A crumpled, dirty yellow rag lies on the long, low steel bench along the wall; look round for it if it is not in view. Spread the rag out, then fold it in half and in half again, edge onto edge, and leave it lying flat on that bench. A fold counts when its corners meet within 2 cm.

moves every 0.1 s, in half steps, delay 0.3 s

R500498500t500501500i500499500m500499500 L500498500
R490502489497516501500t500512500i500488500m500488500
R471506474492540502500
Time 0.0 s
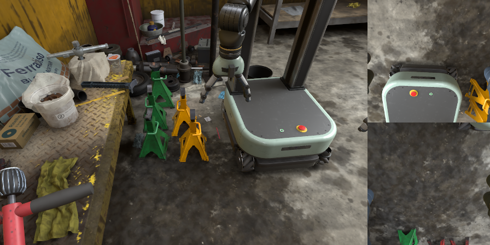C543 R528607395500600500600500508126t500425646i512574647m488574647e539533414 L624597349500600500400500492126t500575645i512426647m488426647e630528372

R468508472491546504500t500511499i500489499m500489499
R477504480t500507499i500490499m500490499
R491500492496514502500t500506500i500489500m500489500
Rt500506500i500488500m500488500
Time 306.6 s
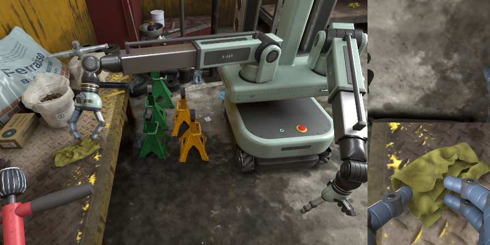C543 R408634383490569429401485499036t500473645i512525646m488526646e438593433 L624707349500600500400500492126t500575645i512426647m488426647e630638372

hold
hold
hold
hold
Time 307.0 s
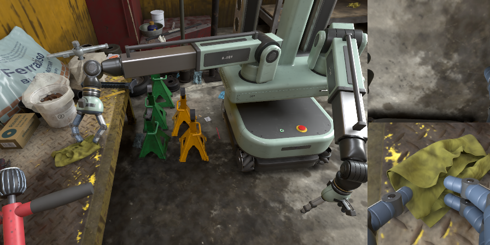C543 R408638383491569429401485498036t500473645i512525646m488526646e438596433 L624707349500600500400500492126t500575645i512426647m488426647e630638372

R502498492500514500500
R505498484500528500500
R506496478500538500500
R507496476499542502500
R505496475499544502500
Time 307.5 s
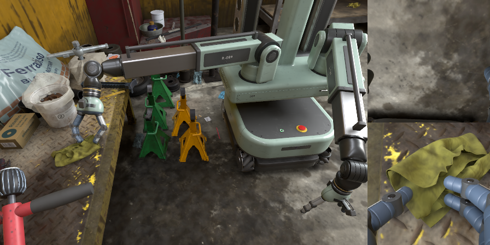C543 R408638383489569429401485500036t500473645i512525646m488526646e439597433 L624707349500600500400500492126t500575645i512426647m488426647e630638372

R505498475502544501500
R505498475502544501500
R505498475502544501500
R507498476500544500500
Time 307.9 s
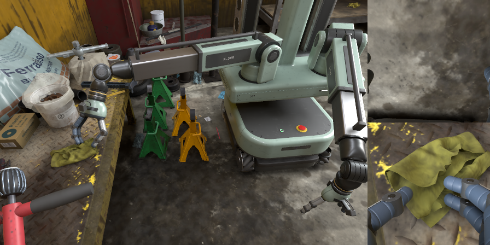C543 R408638379473569433404485523036t500473645i512525646m488526646e448597428 L624707349500600500400500492126t500575645i512426647m488426647e630638372

R505496475500544500500t500500501
R506496474499542502500
R506496474499544502500
R506498474499544502500
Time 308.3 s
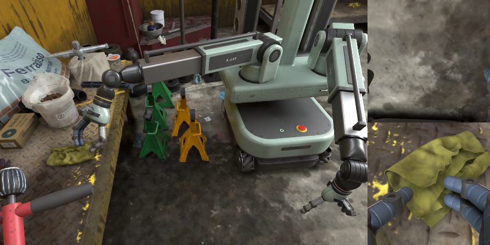C543 R409638375458570442413485546035t500473645i512525646m488526646e458597421 L624707349500600500400500492126t500575645i512426647m488426647e630638372

R506498474500544500500
R503498474502544501500
R503498474502544501500
R503498474500544500500
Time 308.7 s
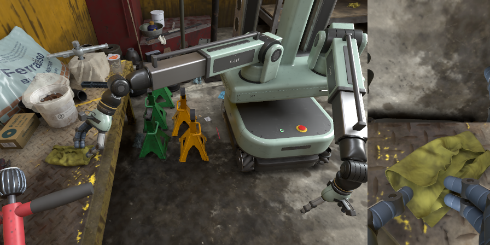C543 R409638371444570455427485567035t500473646i512525646m488526646e465597411 L624707349500600500400500492126t500575645i512426647m488426647e630638372

R503498474500544500500
R503498474500544500500
R503498474502544501500
R503498474502544501500
